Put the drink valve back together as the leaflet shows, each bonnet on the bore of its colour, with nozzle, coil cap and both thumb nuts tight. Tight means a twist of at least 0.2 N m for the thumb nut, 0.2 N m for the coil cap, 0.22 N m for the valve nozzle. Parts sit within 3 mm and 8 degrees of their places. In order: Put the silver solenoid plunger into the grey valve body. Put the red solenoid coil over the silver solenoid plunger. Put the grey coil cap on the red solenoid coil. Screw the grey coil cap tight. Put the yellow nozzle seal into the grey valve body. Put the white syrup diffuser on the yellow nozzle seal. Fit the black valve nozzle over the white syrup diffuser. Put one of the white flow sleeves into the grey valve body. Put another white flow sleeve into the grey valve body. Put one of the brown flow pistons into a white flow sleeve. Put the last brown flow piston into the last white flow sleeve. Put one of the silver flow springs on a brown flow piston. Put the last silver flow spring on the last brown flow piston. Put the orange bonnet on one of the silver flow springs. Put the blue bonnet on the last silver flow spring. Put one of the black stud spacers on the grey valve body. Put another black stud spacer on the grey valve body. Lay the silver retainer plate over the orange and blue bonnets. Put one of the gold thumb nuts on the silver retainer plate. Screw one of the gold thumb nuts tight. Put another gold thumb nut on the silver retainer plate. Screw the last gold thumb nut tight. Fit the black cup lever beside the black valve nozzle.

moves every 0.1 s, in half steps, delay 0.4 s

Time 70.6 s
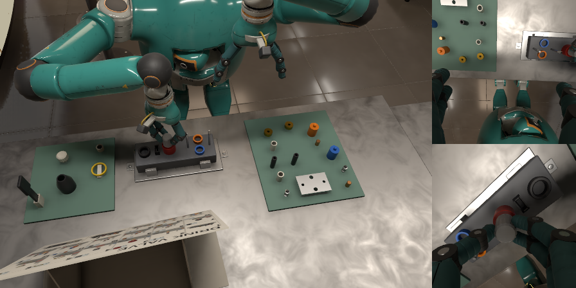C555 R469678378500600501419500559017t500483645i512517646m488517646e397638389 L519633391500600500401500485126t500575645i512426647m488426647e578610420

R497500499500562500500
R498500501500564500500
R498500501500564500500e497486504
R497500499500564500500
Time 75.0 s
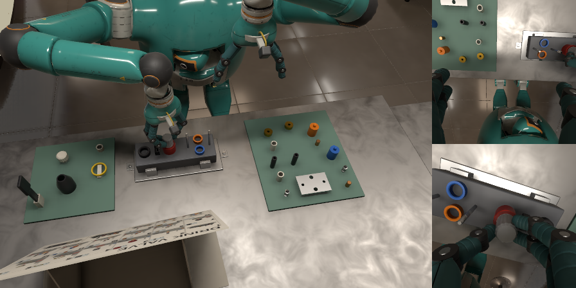C555 R469678378500600500410500456017t500484646i512518647m488517647e396619395 L519633391500600500401500485126t500575645i512426647m488426647e578610420

hold
Rt500508497i500493498m500494498
Rt500499500i500499500m500499500
Rt500498500i500501500m500501500
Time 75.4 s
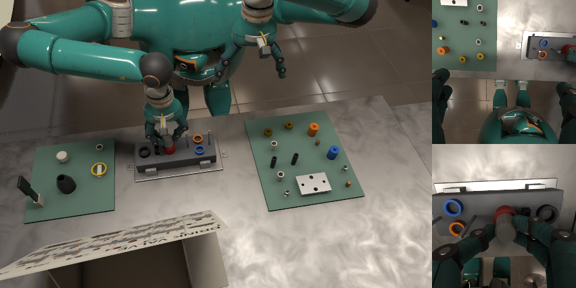C555 R469678378500600500401500483017t500483646i512518647m488517647e396618396 L519633391500600500401500485126t500575645i512426647m488426647e578610420

Rt500498500i500503500m500503500
Rt500497500i500504500m500504500
Rt500494500i500506500m500506500
Ri500504500m500503500
Rt500497500i500501500
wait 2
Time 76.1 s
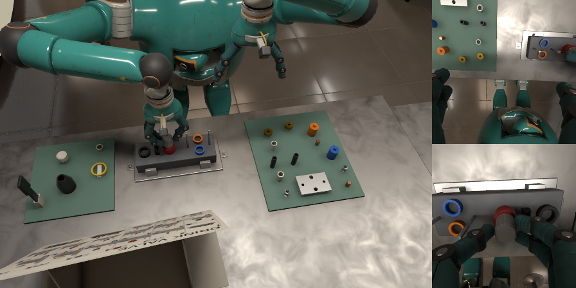C555 R468679378500600500402500483027t500478646i512522647m488522647e396618396 L519633391500600500401500485126t500575645i512426647m488426647e578610420

R499498498
R499496498
R499494498500488500500
R500496500500468500500
R500500500500444500500e499502498
R499502503500418500500e499506498
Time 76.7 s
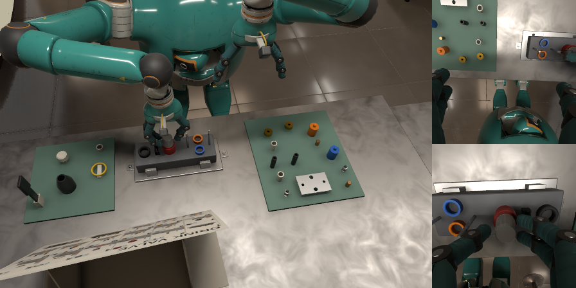C555 R468678378500600500402500483031t500475646i512523647m488523647e396618396 L519633391500600500401500485126t500575645i512426647m488426647e578610420

R499500503500404500500e498512496
R498502501500400500500e497516495
R500498500500398500500e498510496
R498500501500398500500
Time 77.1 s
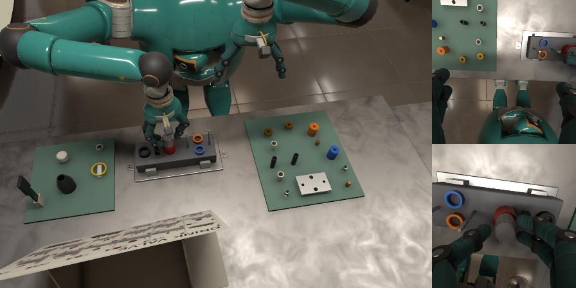C555 R468677378500600500412500453031t500475646i512523647m488523647e396619395 L519633391500600500401500485126t500575645i512426647m488426647e578610420

R498502501500398500500
R497498499500398500500
R498500501501398502500e500510496
R499500498500398500500e501508497
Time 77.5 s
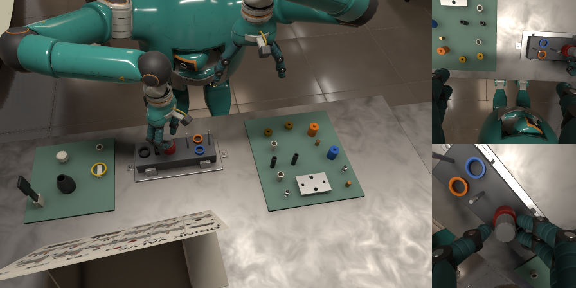C555 R468678378500600500468500405031t500475646i512523647m488523647e395622394 L519633391500600500401500485126t500575645i512426647m488426647e578610420

R499500498500398500500e498512496
R497502499500398500500e498514496
R499498498500398500500
R499502498501398502500
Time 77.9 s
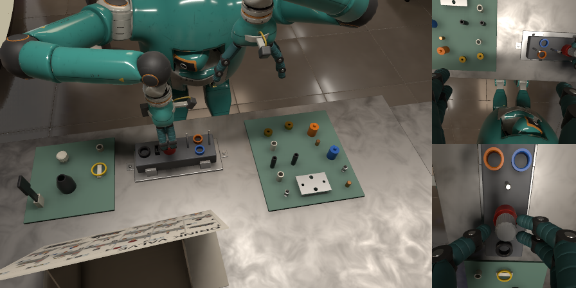C555 R468678379500600500533500406031t500475646i512523647m488523647e395624394 L519633391500600500401500485126t500575645i512426647m488426647e578610420

R501498497500398500500
R499500498500398500500e499508498
R499500498500398500500
R502500499500398500500
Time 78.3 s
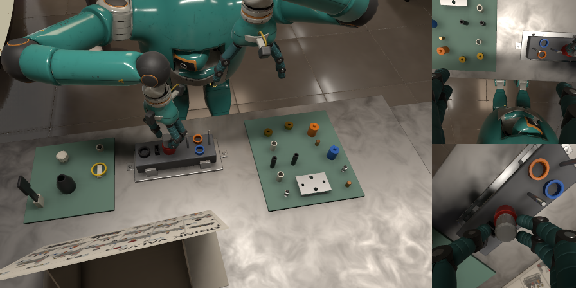C555 R468678378500600500593500464031t500475646i512523647m488523647e395628393 L519633391500600500401500485126t500575645i512426647m488426647e578610420

R502502499500398500500
R501500497500398500500
R499500498500398500500e501508497
R502500499500398500500e504506498
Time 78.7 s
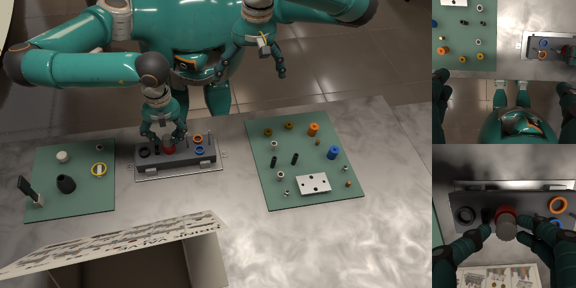C555 R467677378500600500596500530031t500475646i512523647m488523647e395630392 L519633391500600500401500485126t500575645i512426647m488426647e578610420

R503500501500398500500e503508496
R503500501500398500500
R502500499500398500500
R502498499500398500500
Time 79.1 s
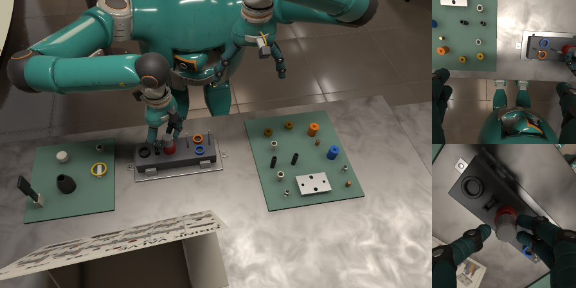C555 R468678377500600500548500588031t500475646i512523647m488523647e395633391 L519633391500600500401500485126t500575645i512426647m488426647e578610420

R501502502500398500500e504508498
R501500502500400500500 Le500498500
R501500502500410500500e499508498
R501506502500430500500e501508497
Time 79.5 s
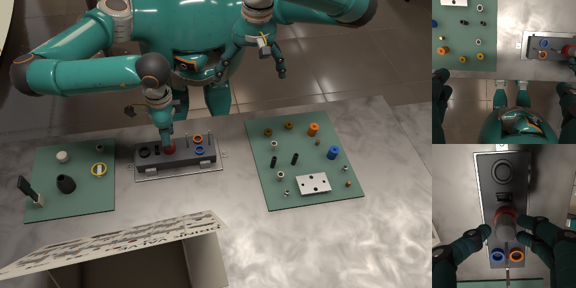C555 R468677377500600500474500597031t500475646i512523647m488523647e396635390 L519633391500600500401500485126t500575645i512426647m488426647e578610420

R502494499497456499500
R501500502500480500500
hold
hold
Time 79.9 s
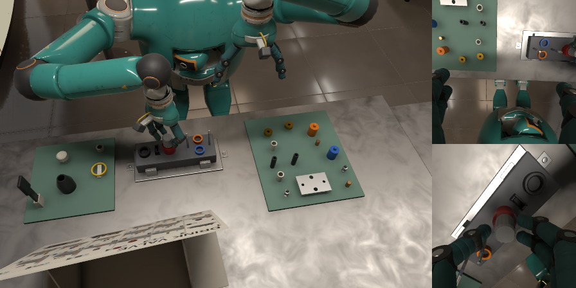C555 R468678378500600501416499555031t500475646i512523647m488523647e397638389 L519634391500600500401500485126t500575645i512426647m488426647e578610420

Rt500506500i500495500m500495500
Rt500507500i500494500
Rt500507500i500494500m500494500
Rt500507500i500494500m500494500
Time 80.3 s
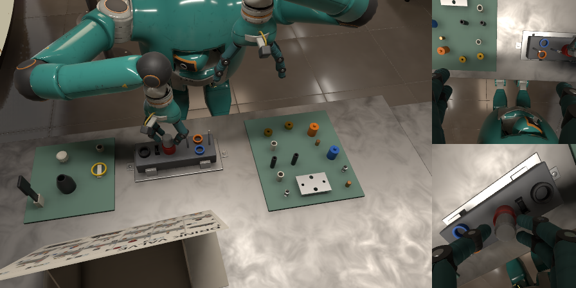C555 R468678378500600500407500537031t500475646i512523647m488523647e397638389 L519633391500600500401500485126t500575645i512426647m488426647e578610420

Rt500503499i500498500m500499500
Rt500509496i500494497m500494497
Rt500515493i500489495m500490495
Rt500519491i500486494m500486494
Rt500518492m500487495
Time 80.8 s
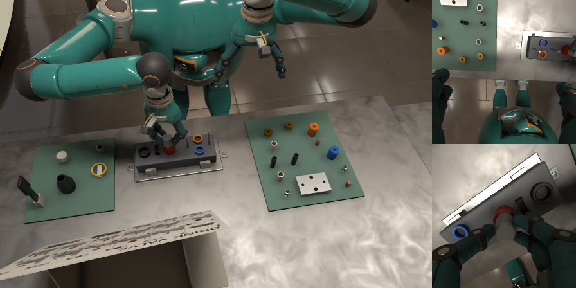C555 R468678378500600500407500537020t500482647i512518648m488518648e397638389 L519633391500600500401500485126t500575645i512426647m488426647e578610420

R498498501500504500500
R497498499500522500500
R497498499500544500500
R497498499500554500500
R497498499500556500500
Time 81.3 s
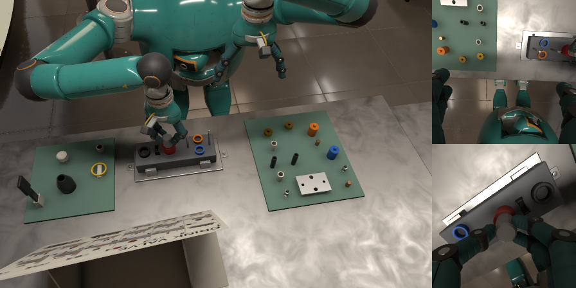C555 R469678378500600500407500537017t500483646i512517646m488517646e397638389 L519633391500600500401500485126t500575645i512426647m488426647e578610420

R497498499500556500500
R497500499500556500500
R497500499500554500500e497488504
R497498499500554500500
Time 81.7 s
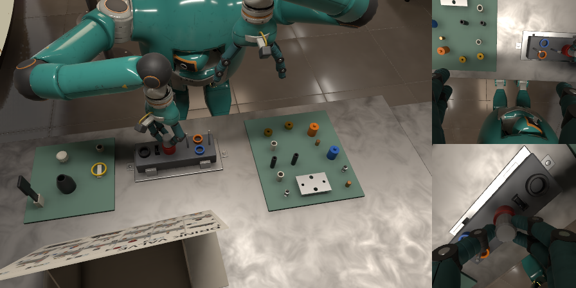C555 R468678378500600500423500564017t500483646i512517646m488517646e397638390 L519633391500600500401500485126t500575645i512426647m488426647e578610420

R497498499500556500500
R497498499500556500500
R497498499500554500500
R497498499500554500500
